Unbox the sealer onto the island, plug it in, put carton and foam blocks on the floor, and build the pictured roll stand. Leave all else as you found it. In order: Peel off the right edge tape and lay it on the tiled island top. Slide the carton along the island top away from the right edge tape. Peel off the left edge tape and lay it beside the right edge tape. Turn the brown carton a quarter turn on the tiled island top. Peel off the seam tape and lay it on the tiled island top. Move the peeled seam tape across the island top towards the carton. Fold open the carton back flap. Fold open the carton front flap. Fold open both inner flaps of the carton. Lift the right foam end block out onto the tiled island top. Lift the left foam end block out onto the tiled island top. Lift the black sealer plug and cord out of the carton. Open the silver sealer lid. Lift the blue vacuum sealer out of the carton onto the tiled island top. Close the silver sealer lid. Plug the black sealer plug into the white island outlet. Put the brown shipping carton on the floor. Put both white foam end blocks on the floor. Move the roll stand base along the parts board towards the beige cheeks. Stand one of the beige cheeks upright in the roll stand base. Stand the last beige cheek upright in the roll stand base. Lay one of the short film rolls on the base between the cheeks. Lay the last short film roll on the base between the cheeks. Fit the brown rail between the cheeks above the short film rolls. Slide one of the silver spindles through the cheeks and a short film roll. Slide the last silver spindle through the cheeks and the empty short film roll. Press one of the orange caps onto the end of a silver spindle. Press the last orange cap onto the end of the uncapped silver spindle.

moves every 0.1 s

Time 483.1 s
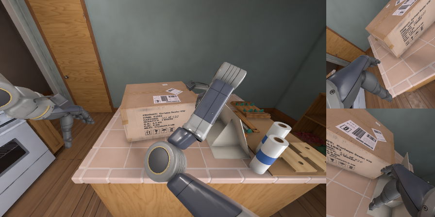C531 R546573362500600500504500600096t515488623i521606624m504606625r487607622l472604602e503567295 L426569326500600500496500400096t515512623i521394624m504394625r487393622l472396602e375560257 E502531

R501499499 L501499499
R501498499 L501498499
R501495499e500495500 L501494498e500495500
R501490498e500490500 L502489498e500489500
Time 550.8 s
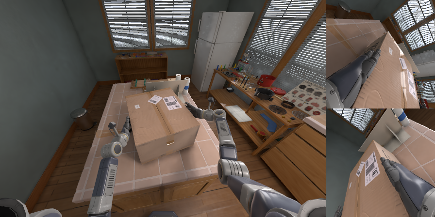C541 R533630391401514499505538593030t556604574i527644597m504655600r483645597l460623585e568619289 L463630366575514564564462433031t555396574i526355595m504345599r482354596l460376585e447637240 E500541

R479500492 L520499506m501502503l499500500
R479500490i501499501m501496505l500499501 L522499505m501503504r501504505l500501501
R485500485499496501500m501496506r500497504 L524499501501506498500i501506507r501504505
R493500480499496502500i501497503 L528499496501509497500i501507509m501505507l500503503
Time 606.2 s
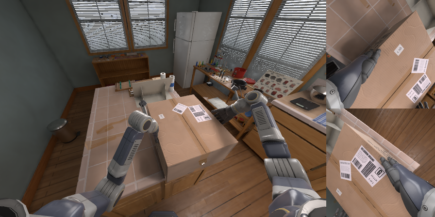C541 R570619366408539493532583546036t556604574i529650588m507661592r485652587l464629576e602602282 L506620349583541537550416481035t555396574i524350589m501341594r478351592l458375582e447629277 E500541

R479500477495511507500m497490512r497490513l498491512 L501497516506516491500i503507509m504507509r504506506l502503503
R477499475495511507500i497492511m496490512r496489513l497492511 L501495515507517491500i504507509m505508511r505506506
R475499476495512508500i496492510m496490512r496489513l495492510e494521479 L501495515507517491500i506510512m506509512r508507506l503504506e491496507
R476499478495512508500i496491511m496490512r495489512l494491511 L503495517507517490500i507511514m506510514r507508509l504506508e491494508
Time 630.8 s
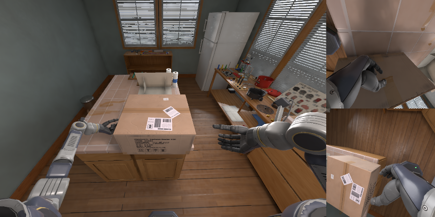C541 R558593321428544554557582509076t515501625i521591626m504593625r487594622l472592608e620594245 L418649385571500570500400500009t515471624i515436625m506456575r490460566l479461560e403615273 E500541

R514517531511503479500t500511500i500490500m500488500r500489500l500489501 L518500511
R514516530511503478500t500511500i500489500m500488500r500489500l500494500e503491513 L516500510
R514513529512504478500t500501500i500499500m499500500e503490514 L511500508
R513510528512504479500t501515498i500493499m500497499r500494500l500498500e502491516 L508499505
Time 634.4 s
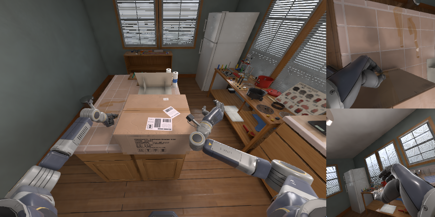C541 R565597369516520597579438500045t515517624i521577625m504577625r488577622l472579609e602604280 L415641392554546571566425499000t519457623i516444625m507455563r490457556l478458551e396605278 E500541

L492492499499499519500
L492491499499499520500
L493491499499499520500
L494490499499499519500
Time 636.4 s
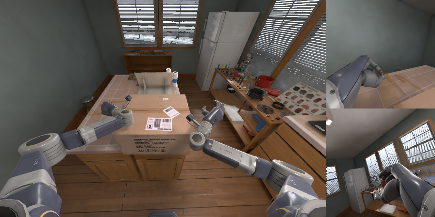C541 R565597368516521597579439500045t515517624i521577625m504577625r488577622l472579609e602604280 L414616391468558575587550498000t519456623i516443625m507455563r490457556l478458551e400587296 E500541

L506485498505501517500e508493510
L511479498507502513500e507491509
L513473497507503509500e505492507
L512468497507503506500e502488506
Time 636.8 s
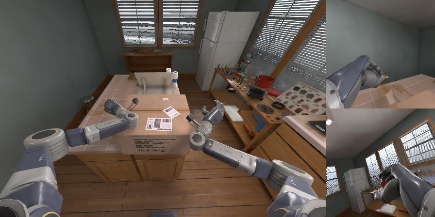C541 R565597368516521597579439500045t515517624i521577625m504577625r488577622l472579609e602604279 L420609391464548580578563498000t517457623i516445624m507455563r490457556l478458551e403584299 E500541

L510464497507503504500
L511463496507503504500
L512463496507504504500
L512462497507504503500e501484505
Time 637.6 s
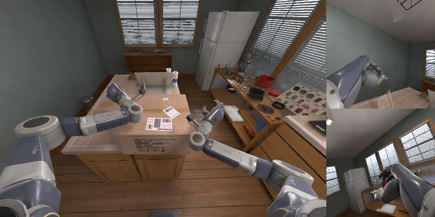C541 R565597368516521597579439500045t515517624i521577625m504577625r488577622l472579609e602604279 L435582391472532591572569498000t519455622i516446624m507455563r490457556l478458551e404572303 E500541

L512464497505502503500
R499499498 L512465497504502502500
L512465497504502501500e507484506
L511465497504501501500e506483505
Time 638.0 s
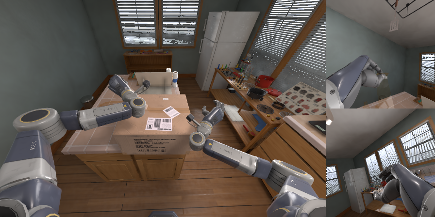C541 R565597368516521597579439500045t515517624i521577625m504577625r488577622l472579609e602604279 L443567391475527593570571498000t521454622i516446624m507455563r490457556l478458551e406566305 E500541

L511465497504501501500e508484506
L512466497504501501500t502459469i512547463
L512466497504501501500
L512465497503501501500
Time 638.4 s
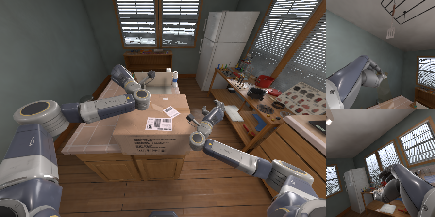C541 R565597368516521597579439500045t515517624i521577625m504577625r488577622l472579609e602604279 L450554391477524594569572499000t521454621i516446624m507455563r490457556l478458551e410560307 E500541

L512465496503501500500e511483505
L513465496503501500500
L513466497503501501500t501460469i512548461
L512466497503501501500
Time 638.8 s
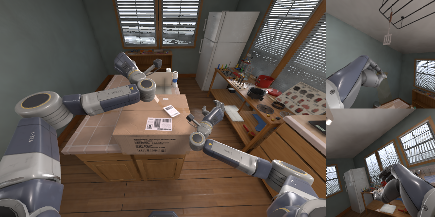C541 R565597368516521597579439500045t515517624i521577625m504577625r488577622l472579609e602604279 L458542391479521595569573499000t521454621i516445624m507455563r490457556l478458551e415554310 E500541

L511466497503501500500e511484503
L510465497503501500500e511483502
L504466496503501498500e508487501
L494475497502501495500t500463473i511548463e499493498
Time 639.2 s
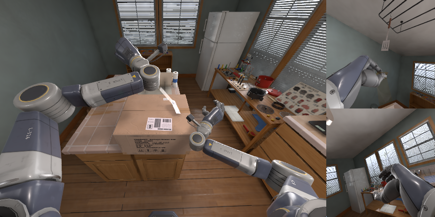C541 R565597368516520597579439500045t515517624i521577625m504577625r488577622l472579609e602604280 L462529391481519596570571499000t521453621i516445624m507455563r490457556l478458551e419548311 E500541

L487481499501501494500t498469480i510543471m500500499r500499499l500500499e493495496
L481483498502500494500t496474485i508537478
L482488496502499495500t498468480i509539474
L487492496t499460473i509540470l500500501
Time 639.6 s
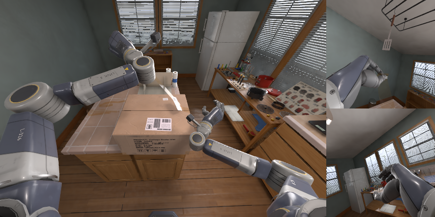C541 R565597368516521597579439500045t515517624i521577625m504577625r488577622l472579609e602604279 L458524390484520597575566499000t520458623i517449624m507455562r490456555l478458550e416547309 E500541

L491494496t501454467i510542466r500501500
Lt502453464i511543463m500500501l501500501
Lt501454465
Li511544462
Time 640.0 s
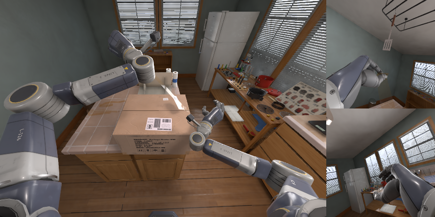C541 R565597368516521597579439500045t515517624i521577625m504577625r488577622l472579609e602604279 L458524390484520597575566499000t521456623i517448624m507455563r490457555l478458551e416547309 E500541

hold
hold
R484499500498502499500 Lt500456467i511545462
R469501503495504498500e469516518
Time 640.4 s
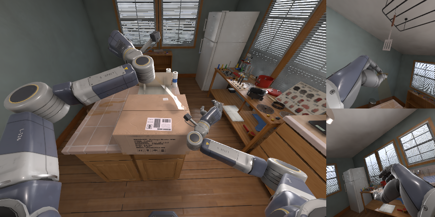C541 R561597369518523596578438500045t515517624i521577625m504577625r488577622l472579609e599604281 L457524390484520597575566499000t521456622i517448624m507455563r490457555l478458551e415547309 E500541

R456502507493506497500e453523523
R447504508492508497500e441522526
R443504508491508497500e434517524
R442505508491508497500e432510520
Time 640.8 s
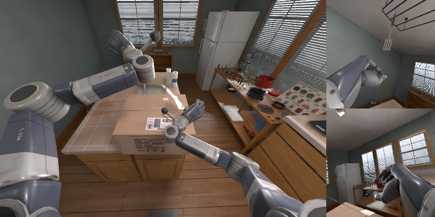C541 R540600373530534589576435499045t515517624i521577625m504577625r488577622l472579609e575613291 L457524390483520597575566499000t521456622i517448624m507455563r490457555l478458551e416547309 E500541

R444505509491508496500e431502517 L494496496
R450506511492507497500e435497511
R472509517495503498500e458497505
R494514523498500499500
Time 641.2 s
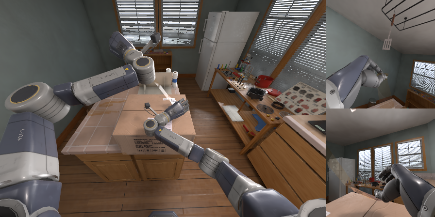C541 R524603380539542582573432500038t515524624i521577625m504577625r488577622l472579609e550614297 L458525391484521596575566498000t520457623i517448624m507455563r490457555l478458551e416547309 E500541

R508517528499500500500t501491501 Lt504455466i511544463
R511518529t500488501
R507515523t499487500
R504512517t499502500i500497500m500496500r500495500l500495500
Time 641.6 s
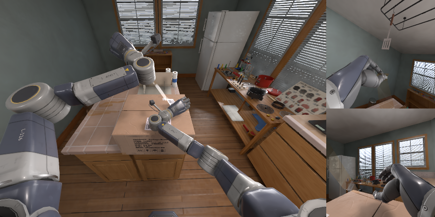C541 R529608390539544581574433501043t516519625i521577625m504577625r488577622l472579609e548612298 L458526391484521596575566498000t520457623i517449624m507455563r490457555l478458551e415547309 E500541

R498508508t499504500i500496500m500495500r500494500l500494500
Rt500504500i500496500m500495500r500494500l500494500
Rt500504500i500496500m500495500r500494500l500494500
R495503500t500503500i500496500m500495500r500494500l500495500
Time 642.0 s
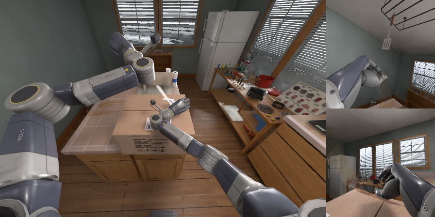C541 R530610392538544581574433501025t515531624i521571625m504570625r488569622l472570609e548611299 L458526391484521596575566498000t521457623i517449624m507455563r490457555l478458551e415547309 E500541

Rt500503500i500496500m500495500r500494500l501495500
Rt500502500i500496500m500495500r500494500l501495500
Rt500501500i500496500m500495500r500494500l500495500
R495502498t499501500i500496500m500495500r500494500l500495500
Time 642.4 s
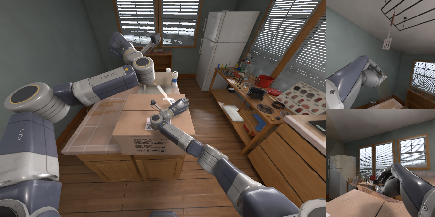C541 R530610392538544581574433501011t516539623i521566625m504564625r488561622l472564609e548611298 L458526391484521596575566498000t521457623i517449624m507455563r490457555l478458551e415547309 E500541

Rt499500501i500496500m500495500r500494500l500495500
Rt499500501i500496500m500495500r500494500l500495500 L490491496502499499500
Rt499500501i500496500m500495500r500494499l500495500 L490491496
Rt500501501i500496500m500495500r500495499l500495500
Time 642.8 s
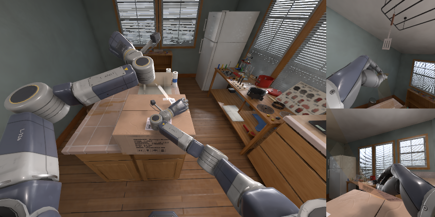C541 R530610392539544581574433501002t515543624i521562625m504558625r487554622l472558609e548611299 L458525391484521596575566498000t521457623i517449624m507455563r490457555l478458551e415547309 E500541

Rt500500501i500496500m500495500l500495500
Ri500496500m500495500l500496500
Ri500496500m500496500
Ri500495500m500497500
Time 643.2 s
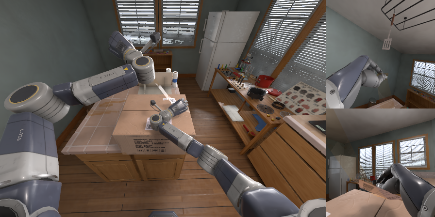C541 R530610392539543581574433501000t516545624i521557625m504552626r488551621l472553609e548611298 L458525391484521596575566498000t521457623i517449624m507455563r490457555l478458551e415547309 E500541

Ri500495500
Ri500494500
Rt500503499i500498499m500498499
Ri500498498
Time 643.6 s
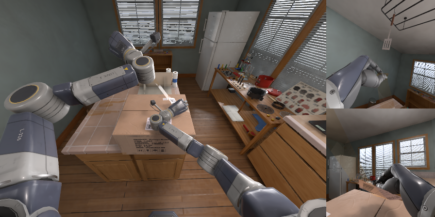C541 R530610392539543581574433501000t516544625i521554626m504551626r488551621l472553609e548611298 L458525391484521596575566498000t521457623i517449624m507455563r490457555l478458551e415547309 E500541

hold
Rt500504499i500497499
hold
Ri499496499
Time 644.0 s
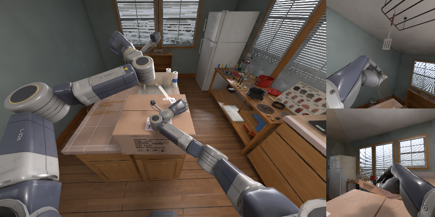C541 R530610392539544581574433501000t516545624i522555626m504551626r488551621l472553609e548611298 L458525391484521596575566498000t521457623i517449624m507455563r490457555l478458551e416547309 E500541

hold
Rt500503499
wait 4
R494497493
R491493485
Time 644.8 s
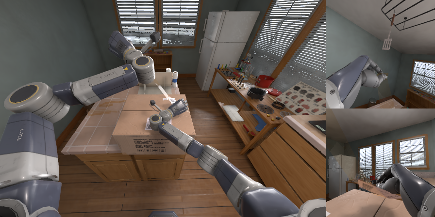C541 R529610390539544581574433501000t515545624i521555626m504551626r488551621l472553609e548611298 L458525390484521596575566498000t521457623i517448624m507455563r490457555l478458551e415547309 E500541

R486489478
R484487473
R485488475
R489491481t500502499i500497499l500501500
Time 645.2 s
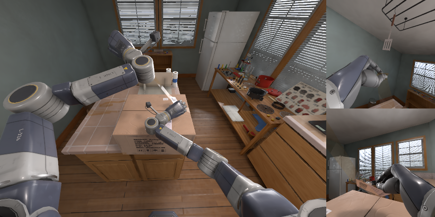C541 R525605382539543581573432501000t515545624i521555626m504551626r488551621l472553609e549614296 L458524390484521597575566498000t521456623i517448624m507455563r490457555l478458551e416547309 E500541

R493495490t499492501i501506501m500508501r499509502l498509502
Rt499474501i501521501m500519501r499525502l498521503
Rt500463501i500525500m500530501r500528501l500530500
R498499498t500464499i499524498m500528499r501525499l503522499
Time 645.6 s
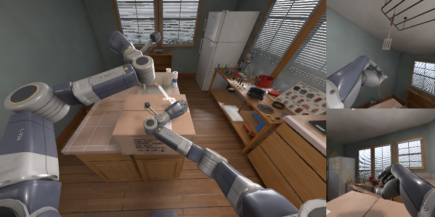C541 R524604380540543581573432500036t516526625i522578627m504576627r487577623l471579611e548614296 L458525391484521596575566498000t521457623i517449624m507455563r490457555l478458551e415547309 E500541

Rt500468497r501515498l502515497
Rt499472496i500506499l501507498
Rt499473496
Rt497474497
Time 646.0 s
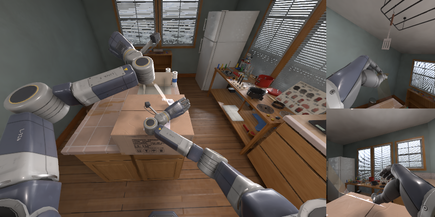C541 R524603380540542581574432499064t518508624i521587625m504588625r488588621l472590609e547614296 L458525390484521596575566498000t521457623i517449624m507455563r490457555l478458551e414547309 E500541

Rt497478496
hold
Rt496486496
Rt496490497
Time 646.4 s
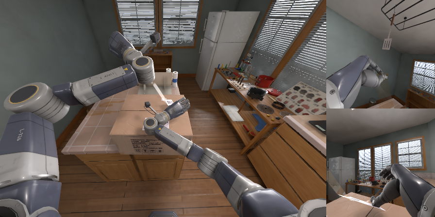C541 R524603380540543581574432500069t517503623i521587625m504588625r488588621l472590609e548614296 L458525391484521596575566498000t521457623i517448624m507455563r490457555l478458551e415547309 E500541

Rt496493498
Rt496493498
hold
Rt496490498
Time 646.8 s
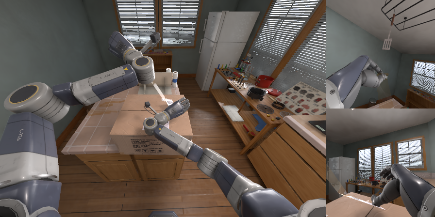C541 R524603380539543581574433500066t517507623i521587625m504588625r488588621l472590609e548614296 L458525391484521596575566498000t521457623i517448624m507455563r490457555l478458551e415547309 E500541

Rt495490498
hold
hold
Rt495490498
Rt494490498
